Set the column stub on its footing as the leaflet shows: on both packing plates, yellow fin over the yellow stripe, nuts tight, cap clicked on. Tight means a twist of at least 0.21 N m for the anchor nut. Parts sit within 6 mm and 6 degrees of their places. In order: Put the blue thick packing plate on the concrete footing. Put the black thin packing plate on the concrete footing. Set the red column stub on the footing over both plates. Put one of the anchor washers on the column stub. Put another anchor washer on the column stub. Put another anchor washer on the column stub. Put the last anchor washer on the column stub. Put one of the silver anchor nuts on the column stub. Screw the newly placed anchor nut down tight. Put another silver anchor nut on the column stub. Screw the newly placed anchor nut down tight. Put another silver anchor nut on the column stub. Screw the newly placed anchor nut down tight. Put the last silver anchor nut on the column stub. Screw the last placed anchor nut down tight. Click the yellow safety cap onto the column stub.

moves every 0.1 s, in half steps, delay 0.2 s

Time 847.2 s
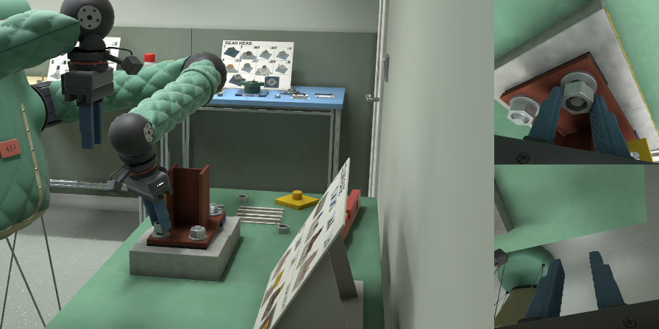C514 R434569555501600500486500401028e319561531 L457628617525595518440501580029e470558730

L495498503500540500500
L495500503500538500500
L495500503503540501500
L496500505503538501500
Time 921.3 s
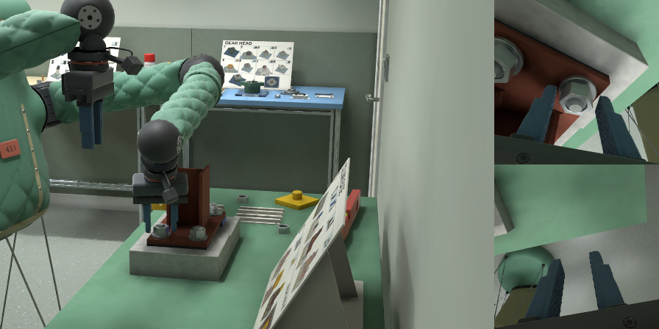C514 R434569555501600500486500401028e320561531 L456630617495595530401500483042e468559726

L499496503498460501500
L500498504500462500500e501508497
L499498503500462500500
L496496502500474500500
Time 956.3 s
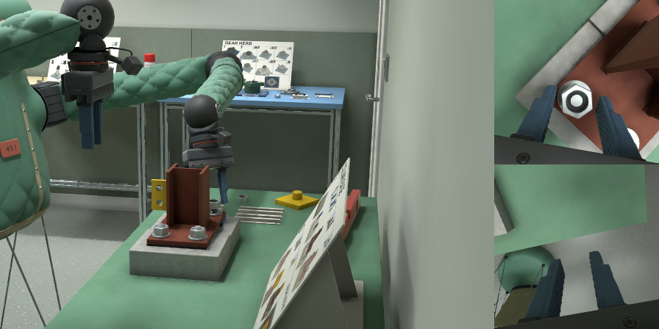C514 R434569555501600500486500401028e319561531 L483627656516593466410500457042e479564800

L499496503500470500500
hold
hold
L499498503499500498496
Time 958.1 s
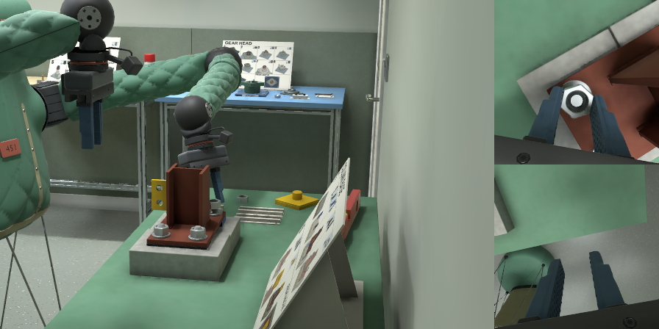C514 R434569555501600500486500401028e319561531 L483627656524593471422500437029e479561797

L497498504500542500500
L497498504500542500500
L497498504500540500500
L499498503500540500500
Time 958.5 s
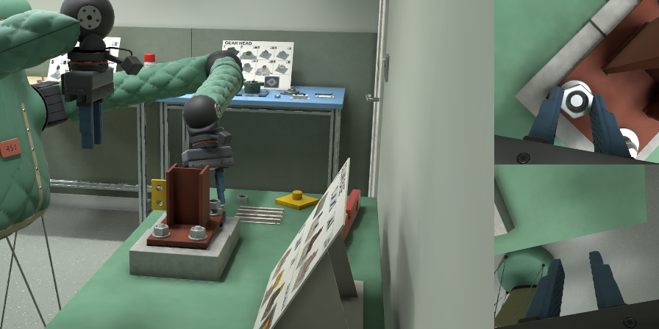C514 R434569555501600500486500401028e319561531 L483627656514593465407500463029e479564800

L499498503500540500500
L499498503500540500500
L499498503500540500500e504520491
L499498503500540500500
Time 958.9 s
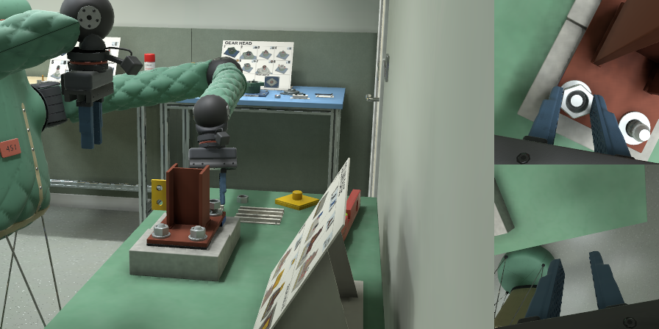C514 R434569555501600500486500401028e319561531 L482627655503593463400500492029e480569803

L499498503500538500500
L497498504500540500500
L497498504500540500500
L497500504500540500500
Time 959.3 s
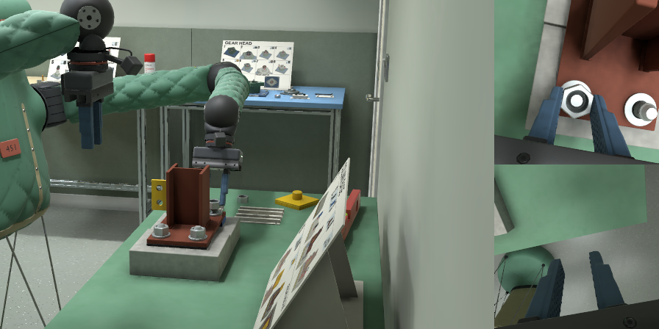C514 R434569555501600500486500401028e319561531 L482627655492593463402500521029e480572803

L497500504500540500500
L496500502500540500500
L496500502500540500500
L496500502500540500500
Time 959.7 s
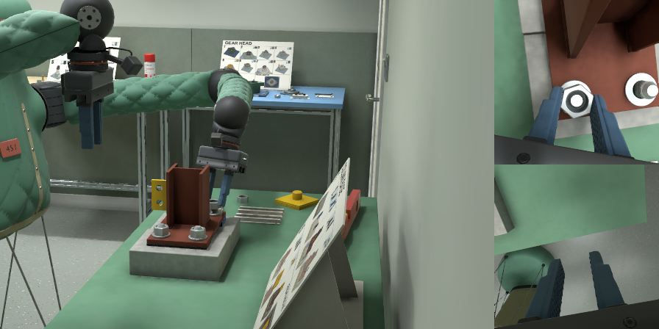C514 R434569555501600500486500401028e319561531 L482627655481593468413499549029e481577800

L497500504500540500500
L497500504500540500500e505516466
L496500502500540500500
L496500502500540500500
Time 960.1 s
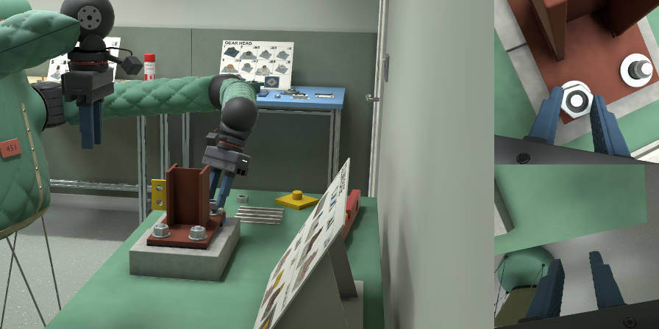C514 R434569555501600500486500401028e319561531 L482627655472593475431499572029e482580796

L496500502500540500500
L497500504500540500500
L497500504500540500500
L497500504500540500500
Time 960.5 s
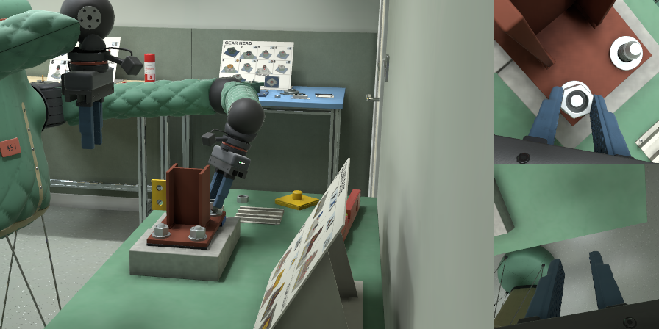C514 R434569555501600500486500401028e319561531 L482627655466593484456499590029e483582791

L497500504500538500500e502508463
L497500504500524500500
hold
hold
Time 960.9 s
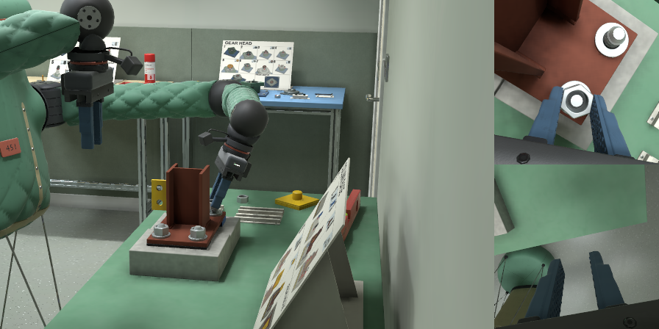C514 R434569555501600500486500401028e319561531 L481627655463593494482499598029e483583785

L499498503
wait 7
L499498503500500500514
hold
hold
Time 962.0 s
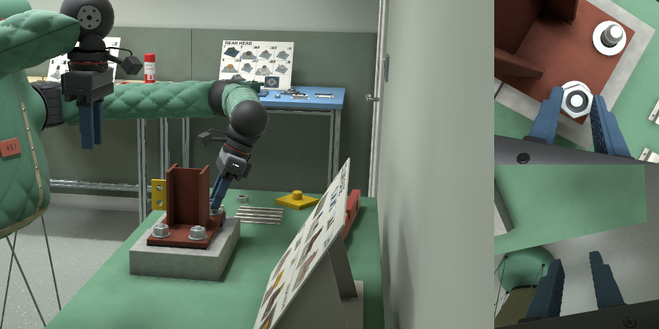C514 R434569555501600500486500401028e319561531 L481627655463593495484499599029e483583784

hold
hold
L496496502499490498500
L497498504499474498500
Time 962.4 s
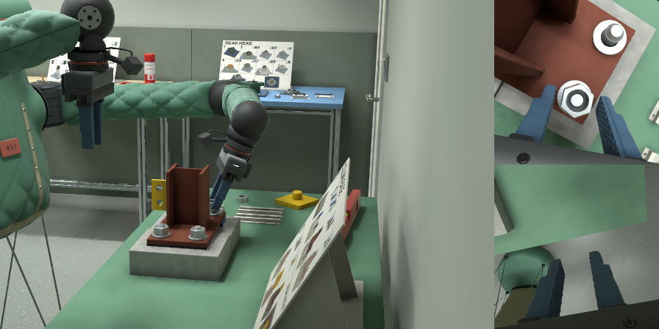C514 R434569555501600500486500401028e319561531 L482628655463593495484499599043e483583784

L497498504500462500500
L497496504500460500500
L497496504500460500500
L499496503498460501500
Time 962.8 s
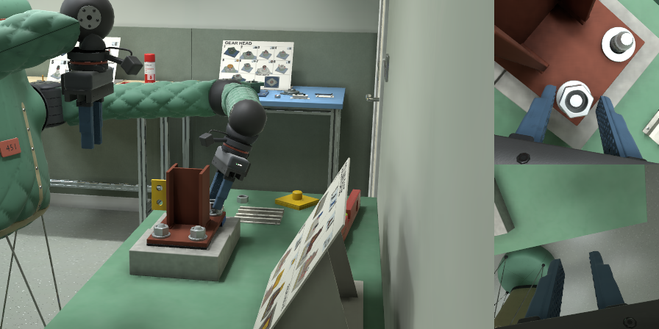C514 R434569555501600500486500401028e319561531 L481628655465593488464499593043e483583788

L499496503498460501500
L499496503500460500500e498494514
L499498503499460498500
L498498501499462498500
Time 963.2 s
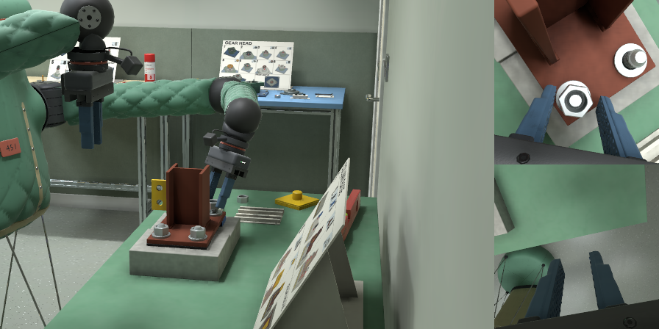C514 R434569555501600500486500401028e319561531 L482627655470593477438499578043e482582794

L499498503500462500500
L501496502500460500500
L499496503500460500500e497484508
L499496503500460500500
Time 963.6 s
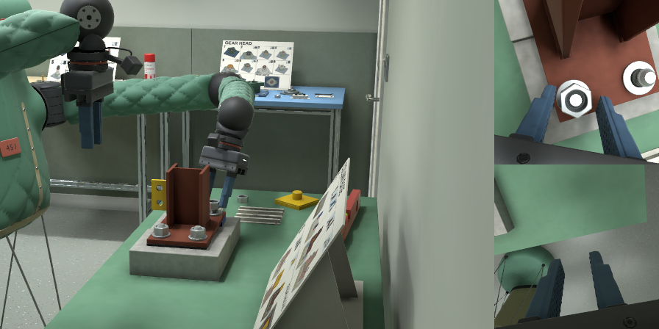C514 R434569555501600500486500401028e319561531 L482628655478593470418499557043e482579798

L499496503499462498500
L499496503499460498500
L498498501498460501500
L499498503498460501500
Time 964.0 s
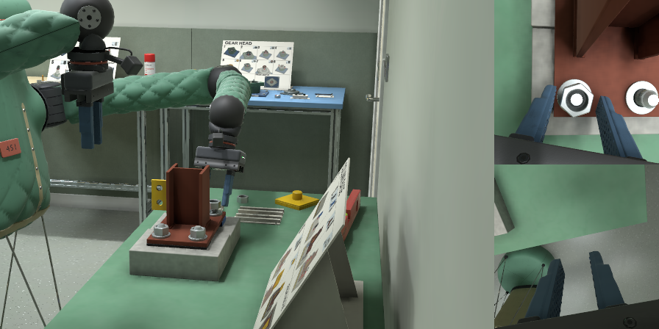C514 R434569555501600500486500401028e319561531 L482627656489593465405500530043e481575802

L499496503500460500500
L499496503500462500500
L498496501500460500500
L499498503499460498500e499480485
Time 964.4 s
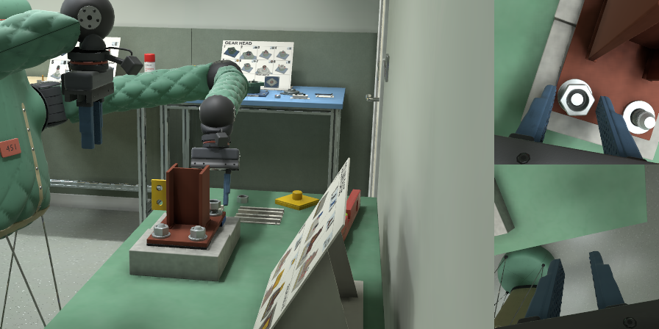C514 R434569555501600500486500401028e319561531 L482627656499593463400499500043e480571803

L499496503499460498500
L499496503500460500500
L499496503500462500500
L499496503500462500500
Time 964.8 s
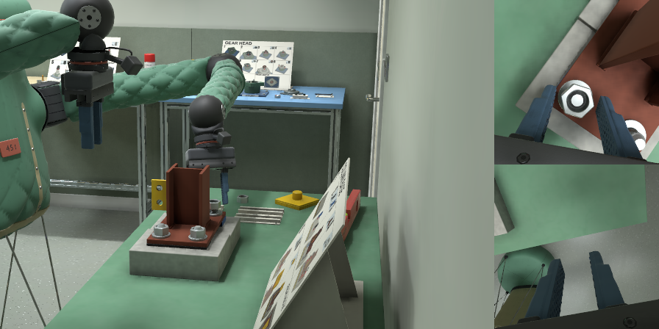C514 R434569555501600500486500401028e319561531 L482627656511593464404500470043e479566802

L499498503500460500500
L499498503502460499500
L499498503502470499500e502488472
hold
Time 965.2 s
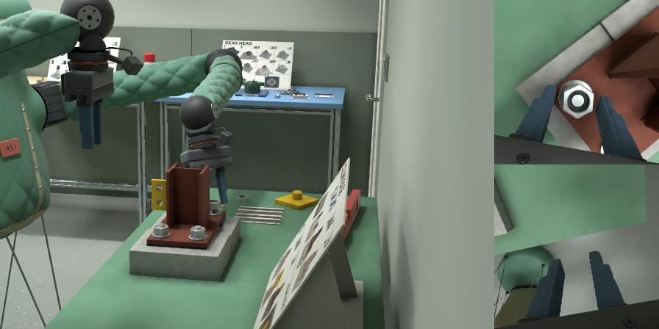C514 R434569555501600500486500401028e319561531 L483628656521593469417500444043e479562799

hold
hold
L496496502498500501496
hold
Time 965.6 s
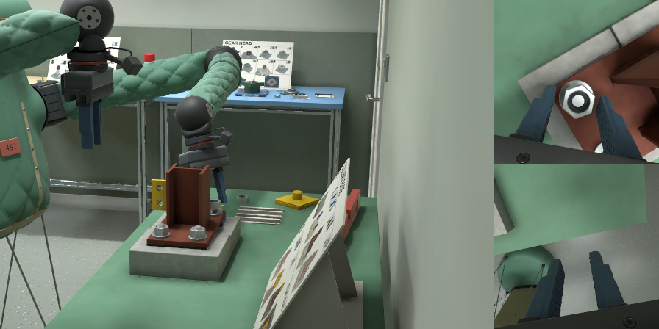C514 R434569555501600500486500401028e319561531 L483628656524593472423500437043e479560797

L496496502
L496496502499500498496
hold
hold
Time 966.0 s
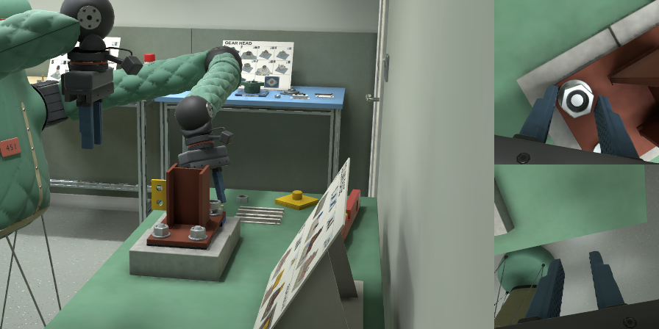C514 R434569555501600500486500401028e319561531 L483627656523593471423500437035e479560797

L499496503500500500496
hold
L499498503500500500496
L499498503
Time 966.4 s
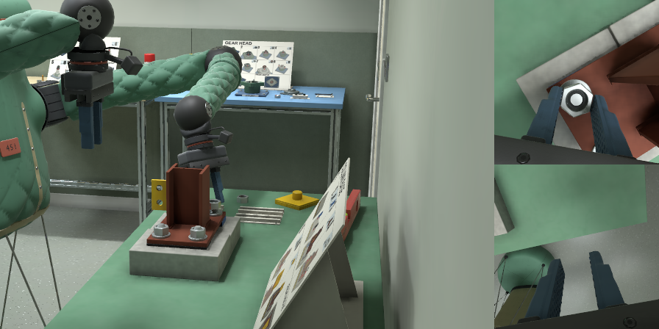C514 R434569555501600500486500401028e319561531 L482627656524593471423500436031e479560797

L499498503500500500496
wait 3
L498498501500516500500
L498498501500532500500
L499498503500540500500
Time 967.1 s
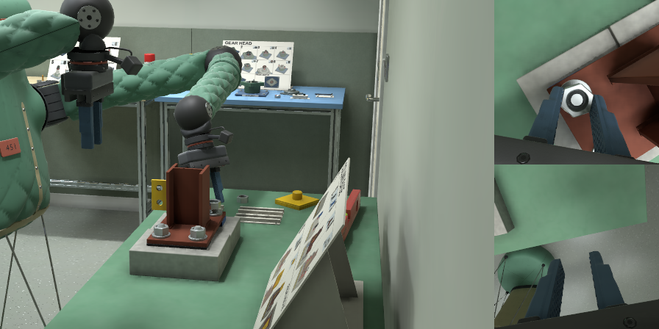C514 R434569555501600500486500401028e319561531 L482627656524593471423500436029e479560797

L499498503500540500500
L499498503500540500500e503518501
L498498501500540500500
L498498501500540500500
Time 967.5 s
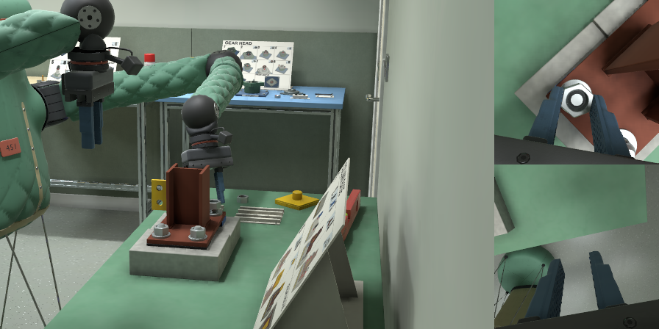C514 R434569555501600500486500401028e319561531 L482627656515593466409500459029e479564801

L498498501500540500500
L498498501500540500500
L498498501500542500500
L498498501500540500500
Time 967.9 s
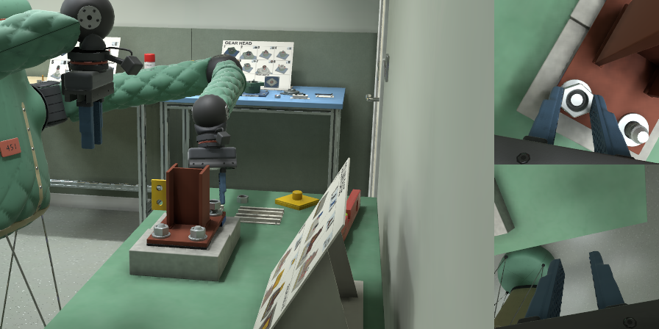C514 R434569555501600500486500401028e319561531 L482627656504593463401500487029e480567803

L498498501500540500500
L496498502500540500500
L496498502499540498500
L496498502500540500500
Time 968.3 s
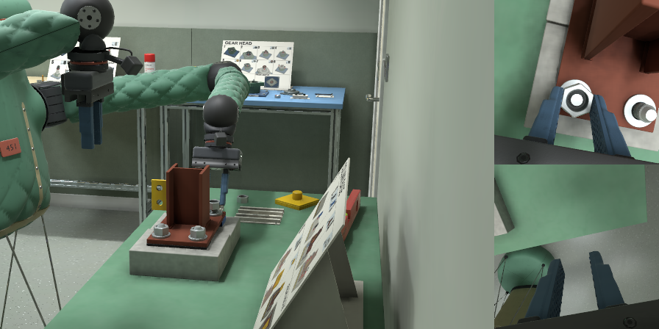C514 R434569555501600500486500401028e319561531 L482627655492593464402499521029e481573802

L496498502500540500500e505520479
L496498500500540500500
L496498500500540500500
L496498500498540501500
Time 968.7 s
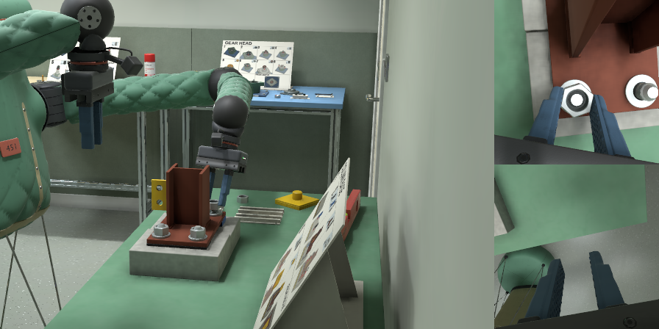C514 R434569555501600500486500401028e319561531 L482627655482593467411499546029e481576800

L496498500498540501500
L495498503500540500500
L495498503500540500500
L494498501498540501500
